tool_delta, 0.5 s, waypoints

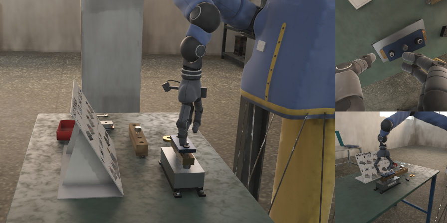R 85 425 1204, 1 100 4, 30 -4 95, 67, tips 0 -53 177, 15 36 165, -15 37 166. Base. Camera 604, 2 29 96, 100 -5 0

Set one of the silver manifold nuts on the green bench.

R499498505498494600460t500523482i500483496m500483494 B500500500
